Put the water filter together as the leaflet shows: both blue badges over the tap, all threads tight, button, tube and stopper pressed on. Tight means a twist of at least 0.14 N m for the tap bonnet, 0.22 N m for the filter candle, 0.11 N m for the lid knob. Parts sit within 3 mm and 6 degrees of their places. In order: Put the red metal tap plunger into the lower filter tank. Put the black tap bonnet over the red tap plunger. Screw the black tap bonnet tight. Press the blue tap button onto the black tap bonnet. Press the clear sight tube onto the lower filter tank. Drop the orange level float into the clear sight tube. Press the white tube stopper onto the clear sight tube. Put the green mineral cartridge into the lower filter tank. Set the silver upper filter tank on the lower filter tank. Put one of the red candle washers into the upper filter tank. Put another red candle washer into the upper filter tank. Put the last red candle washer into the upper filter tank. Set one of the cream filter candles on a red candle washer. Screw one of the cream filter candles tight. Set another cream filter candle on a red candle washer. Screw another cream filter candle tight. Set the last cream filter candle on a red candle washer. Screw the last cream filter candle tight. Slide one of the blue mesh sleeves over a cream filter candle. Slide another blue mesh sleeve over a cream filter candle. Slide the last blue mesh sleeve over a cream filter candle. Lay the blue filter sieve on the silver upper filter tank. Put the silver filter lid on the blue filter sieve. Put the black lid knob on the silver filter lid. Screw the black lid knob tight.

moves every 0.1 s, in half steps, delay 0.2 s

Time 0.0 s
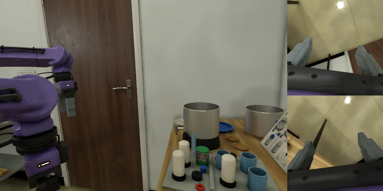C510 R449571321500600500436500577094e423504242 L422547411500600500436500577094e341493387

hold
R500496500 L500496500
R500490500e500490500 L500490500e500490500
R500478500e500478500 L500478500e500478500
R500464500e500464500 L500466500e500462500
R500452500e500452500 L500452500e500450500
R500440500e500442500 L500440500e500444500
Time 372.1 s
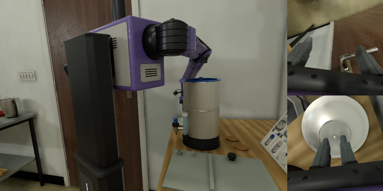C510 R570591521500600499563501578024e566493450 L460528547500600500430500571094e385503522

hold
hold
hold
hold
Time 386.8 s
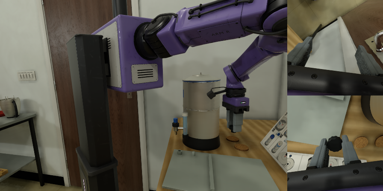C510 R585562402501600501495499600031e564484323 L486528546500600500446500584094e408503538

R477322559499492501500
R472328575499490501500
R467338594499488501500
R462350613499486501500
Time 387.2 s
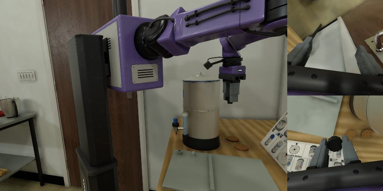C510 R583535408501600501492499600031e567472327 L486528546500600500446500584094e408503538

R455368631499484501500
R449388645501482501500
R448414649501480501500
R449440642503480503500
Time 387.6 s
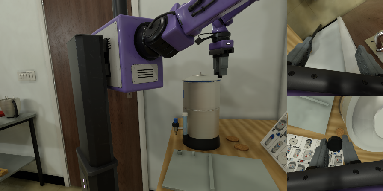C510 R577512424501600499485501599031e572449344 L486528546500600500446500584094e408503538

R459476610
R472504572503490503500
R486516537
hold
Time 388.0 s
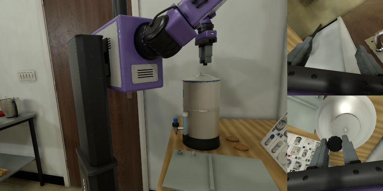C510 R570504444500600499476501597031e574440362 L486528547500600500446500584094e408503538

hold
hold
hold
hold
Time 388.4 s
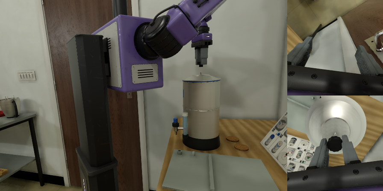C510 R569506447500600500474500597031e574440364 L486528546500600500446500584094e408503538

hold
R500502500
R500506500
R500510500
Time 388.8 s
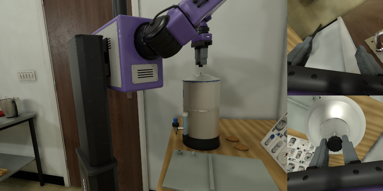C510 R569506447500600500474500597031e575440364 L486528547500600500446500584094e408503538

R500512500
R500514500
R500516500
R500516500
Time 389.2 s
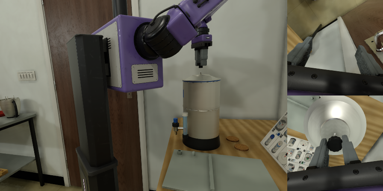C510 R569507447500600500474500597031e575440364 L486528547500600500446500584094e408503538

R500516500
R500516500
R500516500
R500516500
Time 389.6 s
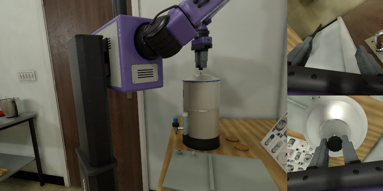C510 R569510447500600500474500597031e576441365 L486528546500600500446500584094e408503538

R500514500
R500512500
R500510500
R500510500
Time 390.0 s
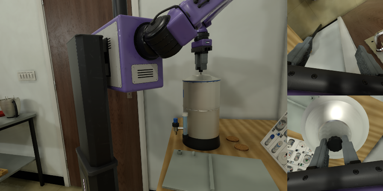C510 R569512448500600500474500597031e576442365 L486528546500600500446500584094e408503538

R500510500
R500512500
hold
hold
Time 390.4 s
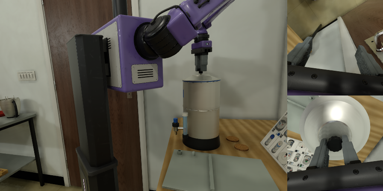C510 R569514448500600500474500597031e577442365 L486528546500600500446500584094e408503538

hold
R499502499500534500500
R500502497500570500500
R500502497500612500500
R500502497500640500500
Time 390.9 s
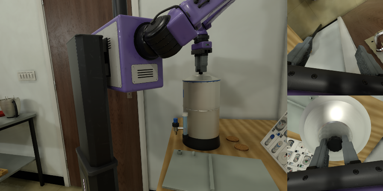C510 R569514448500600500480500598031e577442365 L486528546500600500446500584094e408503538

R500502497500658500500
R500502497500666500500
R499502499500668500500
R499502499500668500500
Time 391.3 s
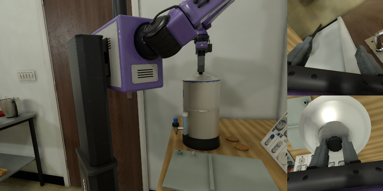C510 R569514447500600500548500587031e576442365 L486528547500600500446500584094e408503538

R499502499500668500500
R499502499500668500500
R499502499500668500500
R499502499500666500500
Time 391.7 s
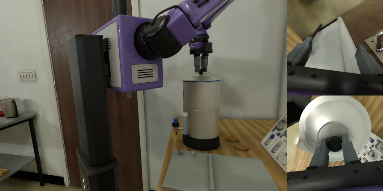C510 R569514447500600500598500519031e576441365 L486528546500600500446500584094e408503538

R499502499500666500500
R499502499500666500500
R500502500500668500500
R500502500501668501500
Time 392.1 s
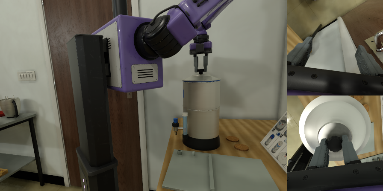C510 R569514447500600500578500437031e575440366 L486528547500600500446500584094e408503538

R500502500501668501500
R500502500501668501500
R500502500500668500500
R500502500500668500500
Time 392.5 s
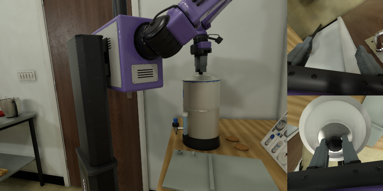C510 R569514447500600500501500400031e575439366 L486528546500600500446500584094e408503538

R501502499500668500500
R501502499501664501500
R501502499501652501500
R500502500500634500500
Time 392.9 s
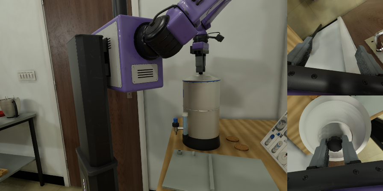C510 R569514447500600500424500435031e574438366 L486528547500600500446500584094e408503538

R500502500500592500500e490488504
R500502500500554500509
hold
R500500500500502500500
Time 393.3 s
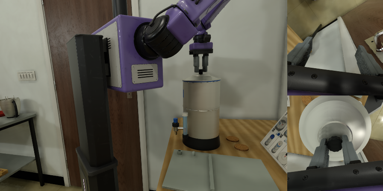C510 R569514447500600500400500496034e572437366 L486528546500600500446500584094e408503538

R501498499500468500500
R503496500500432500500
R503498500500392500500
R500498500500364500500
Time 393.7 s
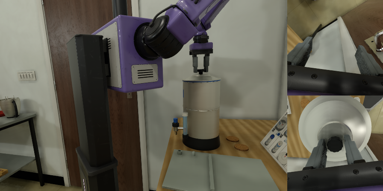C510 R569514447500600500400500495040e572437366 L486528547500600500446500584094e408503538

R500500500500348500500
R500500500500340500500
R500500500500338500500
R500500500500336500500
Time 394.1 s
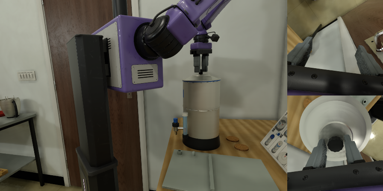C510 R569514447500600500426500433040e574439366 L486528546500600500446500584094e408503538

R500500500500336500500
R500500500500336500500
R501500499500338500500
R501500499500338500500
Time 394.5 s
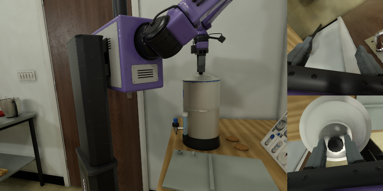C510 R569514448499600500502500400040e575440366 L486528546500600500446500584094e408503538

R500500500501338499500
R500500500501336499500
R500500500500336500500
R500500500500336500500
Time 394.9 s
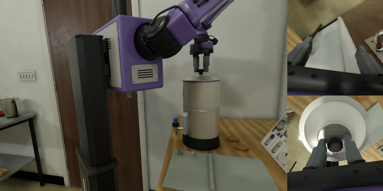C510 R569514447500600500576500435040e576441366 L486528546500600500446500584094e408503538

R500500500500336500500
R500500500500336500500
R500500500500336500500
R500500500500336500500
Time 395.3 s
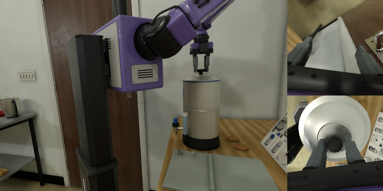C510 R569514447500600500599500515040e577443365 L486528547500600500446500584094e408503538

R500500500500338500500
R500500500500338500500
R499500499500338500500
R499500499500336500500
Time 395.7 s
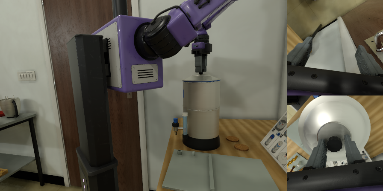C510 R569514448500600500553500584040e577443365 L486528546500600500446500584094e408503538

R499500499500336500500
R500500500500338500500
R500500500500350500500
R500498500500370500500
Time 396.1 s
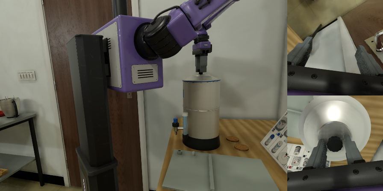C510 R569514447500600500472500596040e578444365 L486528546500600500446500584094e408503538

R500498500500410500500
R500500500500448500489
hold
hold
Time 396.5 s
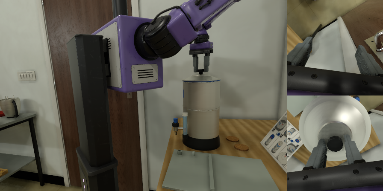C510 R569514447500600500419500559040e578445365 L486528546500600500446500584094e408503538

R500500500500500500497
hold
hold
hold
R500502500500532500500
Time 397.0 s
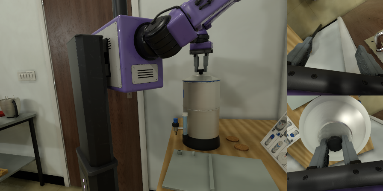C510 R569514447500600500416499555031e578445365 L486528546500600500446500584094e408503538

R500502500500568500500e496492501
R500502500500610500500
R500502500500638500500
R500504500500654500500
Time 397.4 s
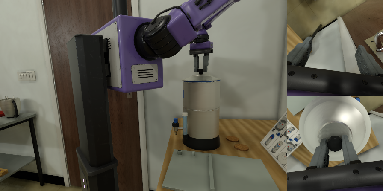C510 R569514447500600500433500574031e578444365 L486528546500600500446500584094e408503538

R500504500500660500500
R500504500500662500500
R500504500500664500500
R500504500500664500500
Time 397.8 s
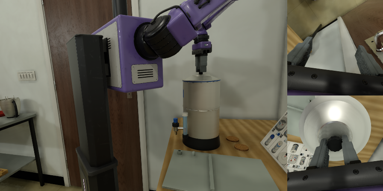C510 R569514447500600500507500600031e577443365 L486528546500600500446500584094e408503538

R500504500500664500500
R501504501500664500500
R501504501500664500500
R501504501500664500500
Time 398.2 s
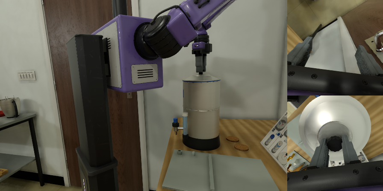C510 R569514447500600500580500560031e577443365 L486528546500600500446500584094e408503538

R501504501500662500500
R501504501500662500500
R501502501500662500500e493490501
R501502501500664500500
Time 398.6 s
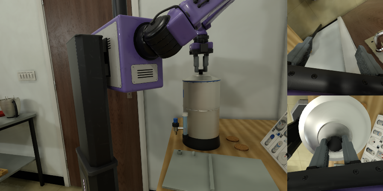C510 R569514447500600499598500479031e576442366 L486528546500600500446500584094e408503538

R501504501500664500500
R501504501500664500500
R501504501500664500500
R503504500500664500500
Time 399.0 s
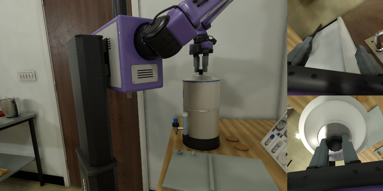C510 R569514447500600499548500413031e575441366 L486528546500600500446500584094e408503538

R503502500500664500500
R503502500500664500500
R503504500500664500500
R501504499500664500500
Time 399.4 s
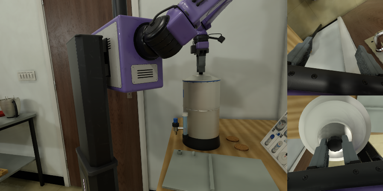C510 R569514447499600500466500406031e575440366 L486528547500600500446500584094e408503538

R501504499500662500500
R501504499500650500500
R501502499500630500500
R501502499500590500500
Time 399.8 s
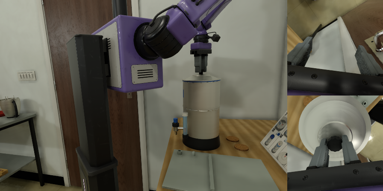C510 R569514448500600500407500463031e574439366 L486528547500600500446500584094e408503538

R501502499500552500509
hold
R500502500500502500500
R500500500500468500500
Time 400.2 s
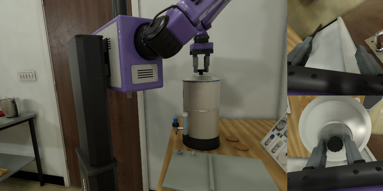C510 R569515447500600500400500502040e573438366 L486528546500600500446500584094e408503538

R500498500500432500500
R500498500500392500500
R500498500500364500500e503502500
R499500499500348500500
